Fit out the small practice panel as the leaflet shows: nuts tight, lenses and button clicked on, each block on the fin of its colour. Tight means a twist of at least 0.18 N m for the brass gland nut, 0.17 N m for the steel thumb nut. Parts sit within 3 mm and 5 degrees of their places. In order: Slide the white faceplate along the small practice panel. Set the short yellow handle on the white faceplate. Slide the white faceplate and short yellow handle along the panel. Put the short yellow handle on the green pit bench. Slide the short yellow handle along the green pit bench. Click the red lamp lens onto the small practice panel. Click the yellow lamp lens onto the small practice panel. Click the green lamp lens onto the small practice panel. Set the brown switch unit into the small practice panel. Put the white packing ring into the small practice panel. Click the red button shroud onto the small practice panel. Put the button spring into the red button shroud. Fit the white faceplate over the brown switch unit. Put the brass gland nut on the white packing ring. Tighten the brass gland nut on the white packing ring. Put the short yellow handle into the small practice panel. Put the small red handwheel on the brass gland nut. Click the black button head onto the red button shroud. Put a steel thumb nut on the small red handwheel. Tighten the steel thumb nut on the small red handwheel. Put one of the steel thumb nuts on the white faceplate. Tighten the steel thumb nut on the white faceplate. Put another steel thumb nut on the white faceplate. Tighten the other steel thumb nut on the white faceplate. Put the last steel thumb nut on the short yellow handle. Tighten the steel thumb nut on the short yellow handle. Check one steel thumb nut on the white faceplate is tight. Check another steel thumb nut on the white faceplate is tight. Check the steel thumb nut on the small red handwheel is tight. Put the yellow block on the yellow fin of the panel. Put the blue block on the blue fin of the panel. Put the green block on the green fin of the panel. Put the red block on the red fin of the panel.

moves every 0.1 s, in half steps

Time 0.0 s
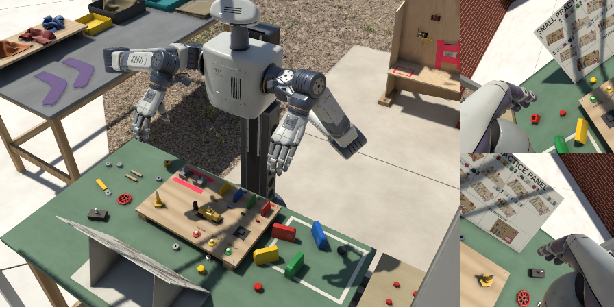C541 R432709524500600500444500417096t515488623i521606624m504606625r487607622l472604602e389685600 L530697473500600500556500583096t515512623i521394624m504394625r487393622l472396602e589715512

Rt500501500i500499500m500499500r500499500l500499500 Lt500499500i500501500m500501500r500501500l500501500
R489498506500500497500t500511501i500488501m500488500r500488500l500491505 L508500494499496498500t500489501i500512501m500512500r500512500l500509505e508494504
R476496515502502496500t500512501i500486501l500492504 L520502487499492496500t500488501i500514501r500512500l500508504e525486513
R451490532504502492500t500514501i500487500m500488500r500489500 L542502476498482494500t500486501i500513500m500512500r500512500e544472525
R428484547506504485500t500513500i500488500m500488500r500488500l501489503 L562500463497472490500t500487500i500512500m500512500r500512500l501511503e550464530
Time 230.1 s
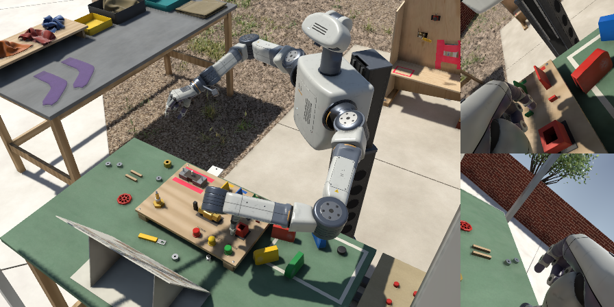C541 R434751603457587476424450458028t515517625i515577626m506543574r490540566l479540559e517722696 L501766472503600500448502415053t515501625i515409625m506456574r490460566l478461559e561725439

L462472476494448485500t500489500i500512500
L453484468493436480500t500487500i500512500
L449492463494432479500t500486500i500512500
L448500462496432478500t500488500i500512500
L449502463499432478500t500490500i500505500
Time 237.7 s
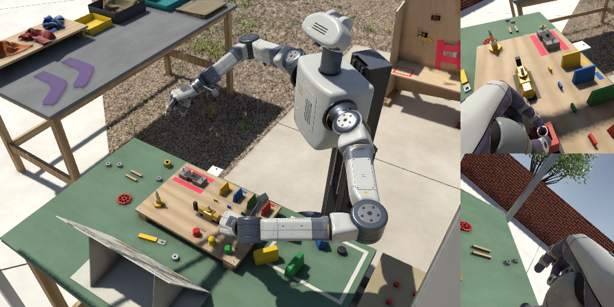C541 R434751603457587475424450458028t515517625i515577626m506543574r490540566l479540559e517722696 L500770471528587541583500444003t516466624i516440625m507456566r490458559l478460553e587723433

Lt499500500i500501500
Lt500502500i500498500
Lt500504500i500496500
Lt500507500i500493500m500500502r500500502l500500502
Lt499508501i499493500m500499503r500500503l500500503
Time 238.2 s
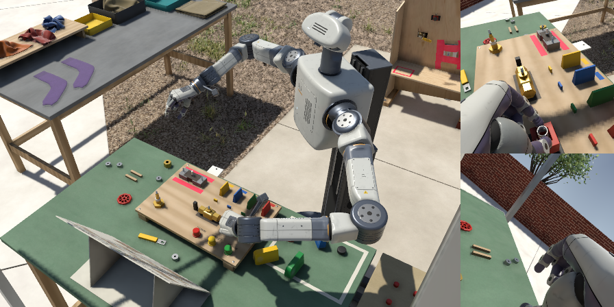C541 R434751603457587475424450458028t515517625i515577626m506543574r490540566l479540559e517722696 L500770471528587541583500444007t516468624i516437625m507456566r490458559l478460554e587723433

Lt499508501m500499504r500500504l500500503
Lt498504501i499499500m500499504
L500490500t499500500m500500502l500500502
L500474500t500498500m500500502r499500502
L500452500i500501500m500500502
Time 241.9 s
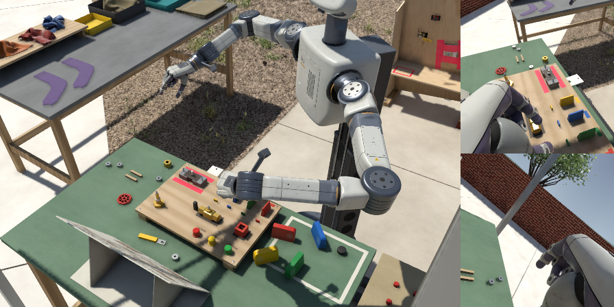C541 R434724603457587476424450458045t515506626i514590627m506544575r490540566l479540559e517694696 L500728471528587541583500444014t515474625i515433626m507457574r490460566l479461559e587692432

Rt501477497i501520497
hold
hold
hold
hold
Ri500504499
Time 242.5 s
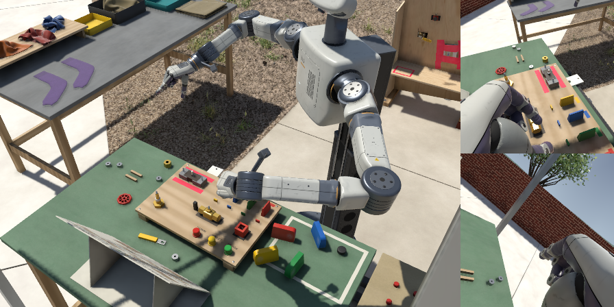C541 R434724603457587476424450458070t515488623i515602625m506544575r490540566l479540559e517694696 L500728471528587541583500444014t515474625i515433626m507457574r490460566l479461559e587692432

R502504496502502499500t500515502i500491501
R511516484502508496500t500517501i500488501
R523532467504518492500t500511501i500488499
R536552448506530488500t500504500i500497500
R544566436508538484500t500503499
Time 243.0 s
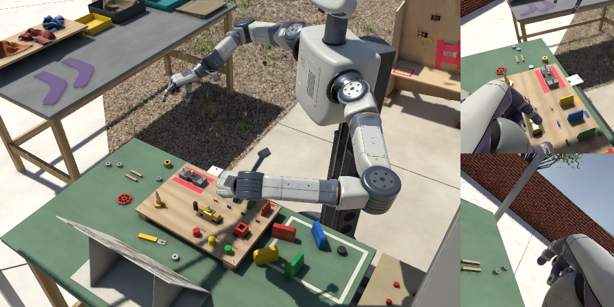C541 R439731596459590484416456468050t516503624i515591625m506544575r490540566l479540559e512700691 L500727472528587541583500444014t515474625i515433626m507457574r490460566l479461559e587692432

R551574428507542480500t498502499i499499499e430576408
R554576426506544478500
R554576426504544479500
R556580425503544478500
R554582426503544478500
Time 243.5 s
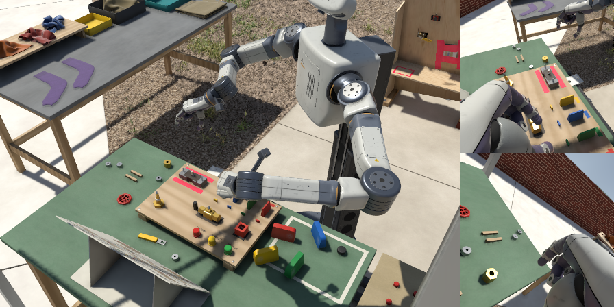C541 R453751579474596499404474500047t514505623i514589624m506544575r490540566l479540559e498720665 L500727471528587541583500444014t515474625i515433626m507457574r490460566l479461559e587692432

R554582426501544479500t501500500
R553580427499542478500e500564377
R554582429497542480500e511558386
R554582432495542481500e523556392
R548582438494540482500e533554405
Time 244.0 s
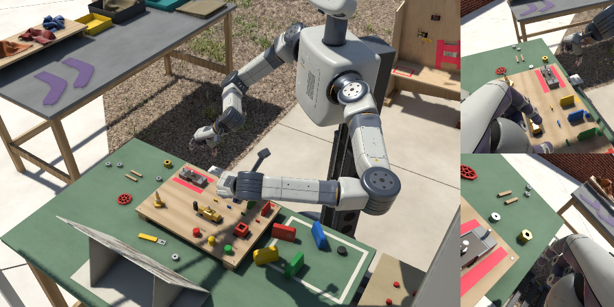C541 R466771561491600503407491536047t515505623i514589624m506544575r490540566l479540559e498736635 L500728471528587541583500444014t515474625i515433626m507457574r490460566l479461559e587692432

R540580444492534483500e537546419
R530574457495526486500e535536441
R518556474497516492500e525522466
R508536491
R502518499
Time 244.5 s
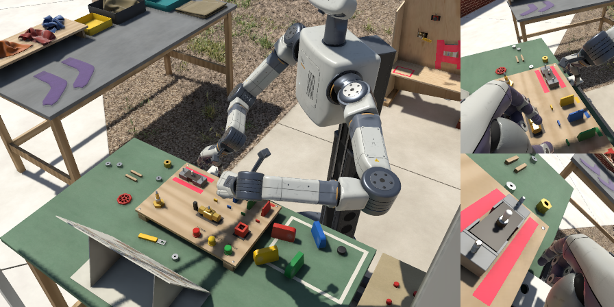C541 R472785553500600501414499551047t515505623i514589624m506544575r490540566l479540559e505744622 L500728471528587541583500444014t515474625i515433626m507457574r490460566l479461559e587692432

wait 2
R500498500
hold
R500506500
R500516500499502498500
R500522500
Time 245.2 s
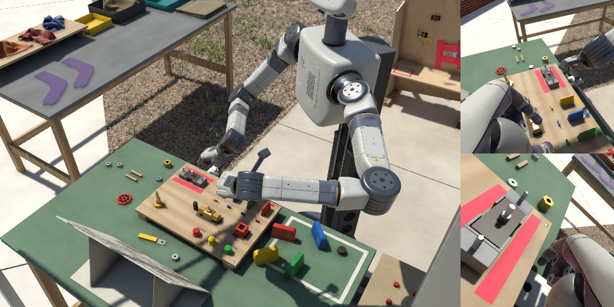C541 R472787553500600500414500551047t515505623i514589624m506544575r490540566l479540559e506745623 L500727471528587541583500444014t515474625i515433626m507457574r490460566l479461559e587692432

R498520501
R500514503
R500508503
Ri501501500
R500504500500500500500
hold
Rt498500500
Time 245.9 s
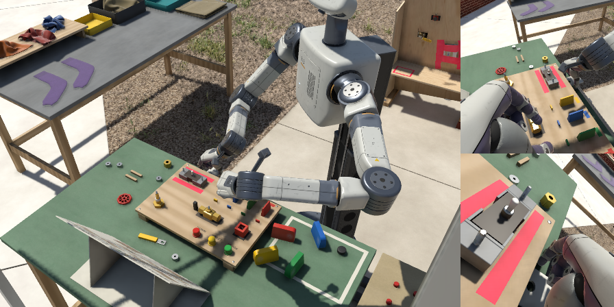C541 R472789554500600500414500551047t514505623i515589624m506544575r490540566l479540559e507745623 L500727471528587541583500444014t515474625i515433626m507457574r490460566l479461559e587692432

hold
R500508500t500502497i500495493
R501518502t501504493i500495492
R501524502i500496492
R498522504t502507492i500496493
R495518504t502507491i501495492
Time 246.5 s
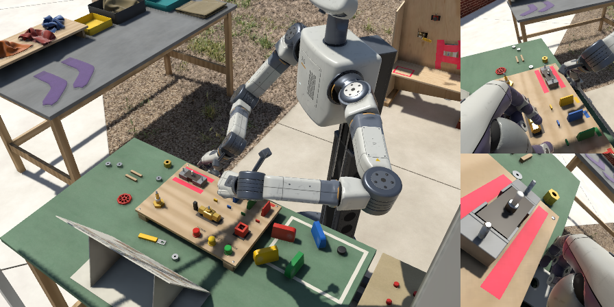C541 R473792553501600499414501551038t514509614i515581613m506544575r490540566l479540559e508746623 L501727471527587541583500444014t515474625i515433626m507457574r490460566l479461559e587692432

Rt502507492i501495494
Rt501506494i500496496
Rt500501500i501496499
Rt500503500i500498500m500500499
Rt500504500i501496500m500500497r500500498l500500498
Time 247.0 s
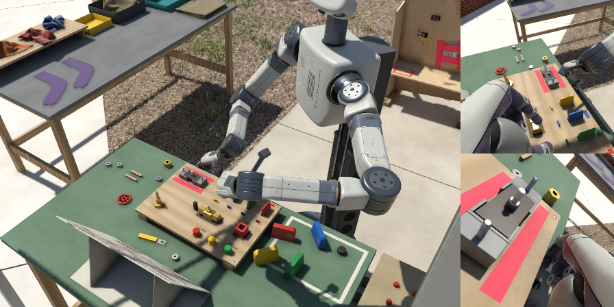C541 R472793554500600500414500551031t516515608i516578608m506544574r490540566l479540559e508746623 L500727471528587541583500444014t515474625i515433626m507457574r490460566l479461559e587692432

Rr500500497
Rm500500497l500500497
R500498500m500500497r500500497
R500494500r500501498
R500492503i500496499m500500498r500501498l500500499
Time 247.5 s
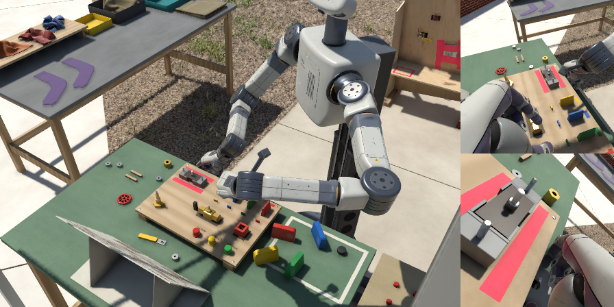C541 R472792554500600500414500551030t516515608i516578608m506544569r490540562l479540556e508746623 L500727471528587541583500444014t515474625i515433626m507457574r490460566l479461559e587692432

R503490508
R513490520t500506499i500495498m500500498r500501498l500501498
R522488536i500494498m500500497r500501498
R527486542t500507499i501493498r500501498l501501498
R527482542t500508499m500501498r500501498l500501498e503500543
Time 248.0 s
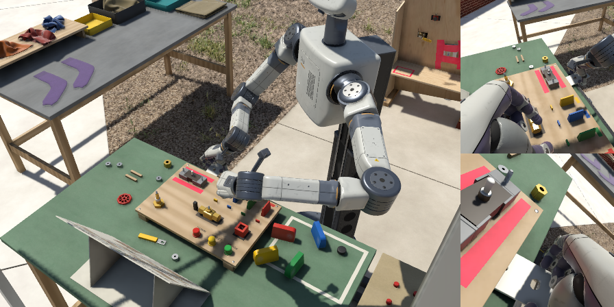C541 R477789561500600500414500551030t516515608i516577608m506544566r490542559l479541553e509747629 L500727471528587541583500444014t515474625i515433626m507457574r490460566l479461559e587692432

R520474530i501492498m501501498r500501498e497494530
R512464509498498501500r500501498l500501498e462466516
R503460500500498500500e415418507
R500454503502500499500m500500498r499501498e403398501
R496446505e414396495
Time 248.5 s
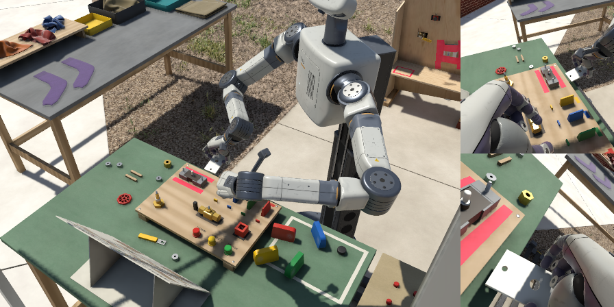C541 R479780563499600500414499551031t516515609i516577608m507545563r490543556l478542551e497734634 L500728471528587541583500444014t515474625i515433626m507457574r490460566l479461559e587692432

R498442501e436410491
R495440496e448418487
R492446489e461432482
R486452478e471444475
R479458469e476450468
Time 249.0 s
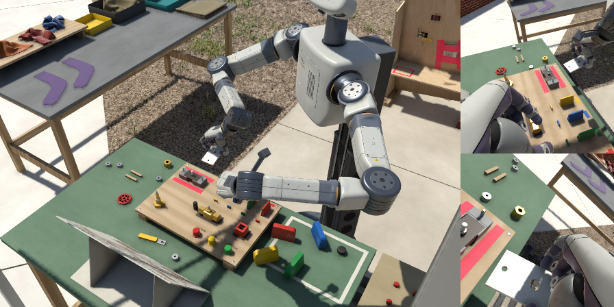C541 R477766561500600500414500551031t516515609i516577608m507545563r490543556l478542551e485716630 L500727471528587541583500444014t515474625i515433626m507457574r490460566l479461559e587692432

R476466465e478450464
R475476461e480450460
R477484463e485456461
R480490470e490464467
R485494481e493472480
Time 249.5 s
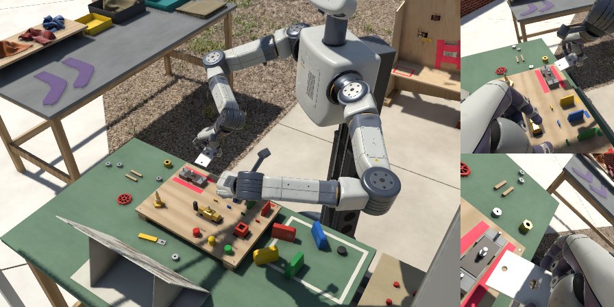C541 R471762552500600500414500551031t516515609i516577608m507545563r490543556l478542551e480705621 L500727471528587541583500444014t515474625i515433626m507457574r490460566l479461559e587692432

R493496490
R498498497
hold
hold
hold
R496494498498492501500e494478502
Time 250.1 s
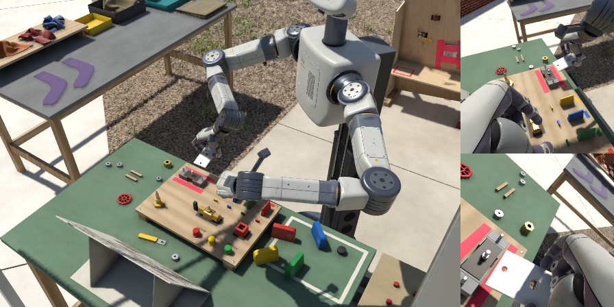C541 R470761552500600500414500551031t516515609i516577608m507545563r490543556l478542551e480703620 L500727471528587541583500444014t515474625i515433626m507457574r490460566l479461559e587692432

R492488493497480502500e488456511
R486486488494460502500e489456526
R482494483491444502500e493468543
R477500483488432501500e499488561
R475502481488430501500
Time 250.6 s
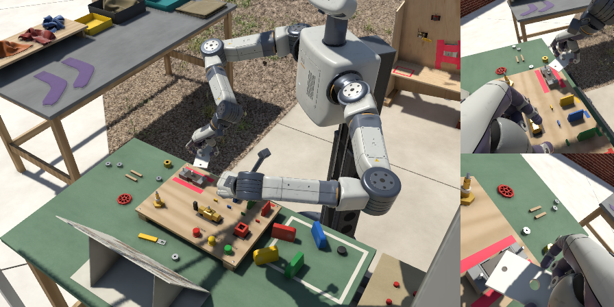C541 R466760548500600493401501511031t516515609i516577608m507545563r490543556l478542551e478695627 L500727471528587541583500444014t515474625i515433626m507457574r490460566l479461559e587692432

R474504482487430500500
R474506479488430497500
R473508481488428497500
R473510481489428496500e504482542
R473512481490430493500
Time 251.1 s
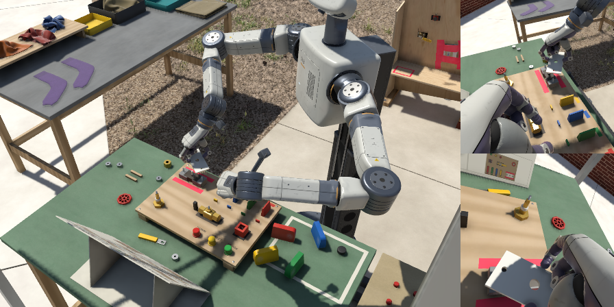C541 R460762543509599487412502453031t516515609i516577608m507545563r490543556l478542551e479693641 L500728472528587541583500444014t515474625i515433626m507457574r490460566l479461559e587692432

R473512478490430493500
R476518478490434493500
R477522480491442492500
R482522486494462495500
R487522492496480498500
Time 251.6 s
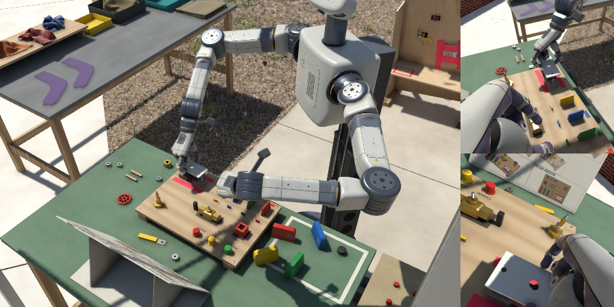C541 R455767539521597488442502418031t516515609i516577608m507545563r490543556l478542551e478690639 L500728471528587541583500444014t515474625i515433626m507457574r490460566l479461559e587692432

R496518498497492500500
hold
hold
hold
hold
R502500499496498495500
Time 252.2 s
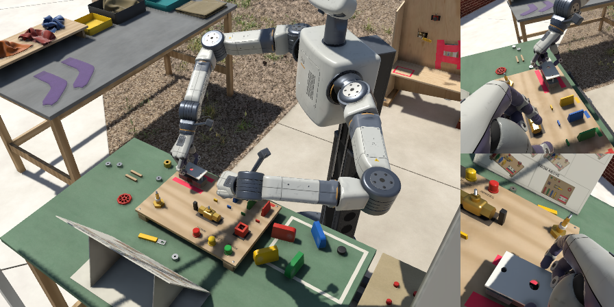C541 R455768539521597488444502417031t516515609i516577608m507545563r490543556l478542551e479692639 L500727471528587541583500444014t515474625i515433626m507457574r490460566l479461559e587692432

R504502499494498492500e500504500
hold
R501504502
R500506500
R500512500
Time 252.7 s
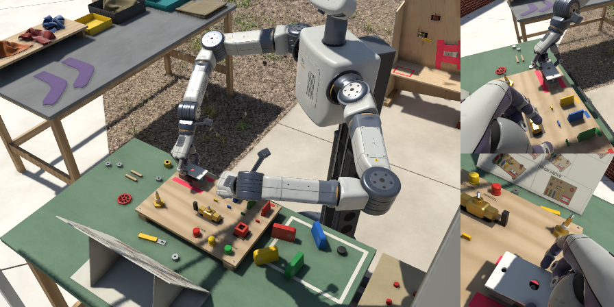C541 R456769538525596485445501417031t516515609i516577608m507545563r490543556l478542551e479693639 L500727471528587541583500444014t515474625i515433626m507457574r490460566l479461559e587692432

R500516500
R500518500
R500518500
R500516500
R500516500
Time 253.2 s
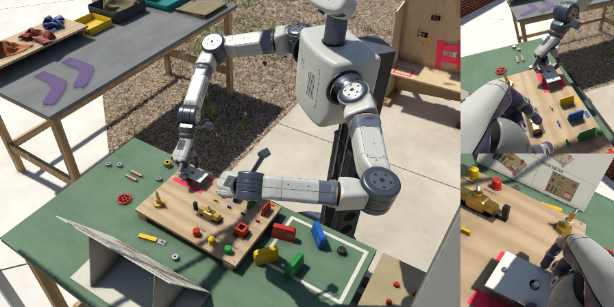C541 R456773538525596485445501416031t516515609i516577608m507545563r490543556l478542551e479695638 L500727471528587541583500444014t515474625i515433626m507457574r490460566l479461559e587692432

R500514500
R500512500
hold
hold
R500500500
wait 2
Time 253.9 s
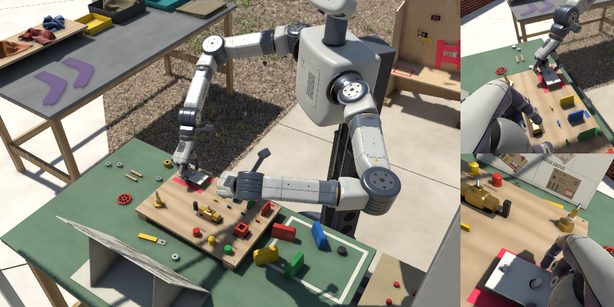C541 R456776538525596485445501417031t516515609i516577608m507545563r490543556l478542551e479697638 L500727471528587541583500444014t515474625i515433626m507457574r490460566l479461559e587692432

Rt500505499i501496499
Rt499500500i500499500
Rt500498502i500502501
Rt500495506i499505504
Rt500494510i499507510m500499503r500499502l500499501
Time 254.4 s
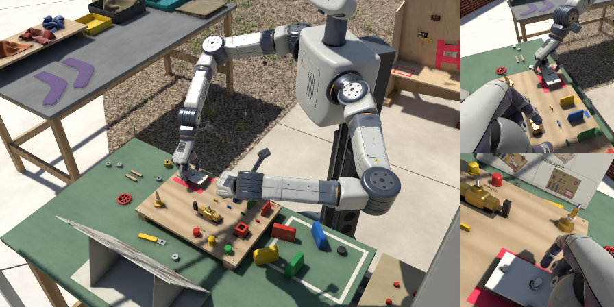C541 R456776538525596485445501417036t515512613i515581611m507545563r490543556l478542551e479697638 L500727471528587541583500444014t515474625i515433626m507457574r490460566l479461559e587692432

Rt500496507m500499507r500498505l501498505
Rt500498503i500504506m500498507r500499504l500499503
Rt499499501m500500506r501497504l501498505
R502490499t500499500m499500505r501498504l500499504
R502474499t500499500
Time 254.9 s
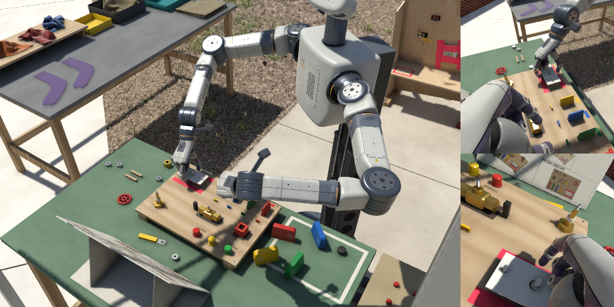C541 R456775538525596485445501416042t515508618i515587619m506543572r491540563l478539558e479697638 L500728471528587541583500444014t515474625i515433626m507457574r490460566l479461559e587692432

R500448500r500500502l500500502
R501428502r500500502e495456514
R503424500m500500501l501500501
R502442499
R500466497r499501501
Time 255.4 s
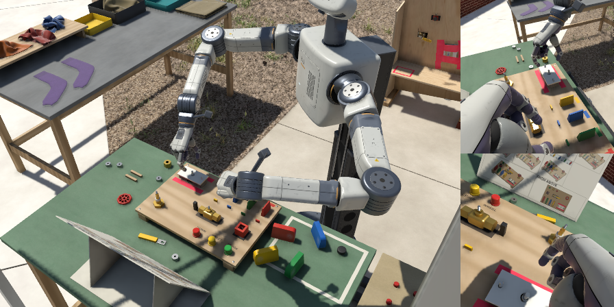C541 R456760538524596485445501417042t515508618i515587619m506543574r491540565l479539559e478688641 L500727471528587541583500444014t515474625i515433626m507457574r490460566l479461559e587692432

R500486500
hold
hold
hold
B500500501
B500499506
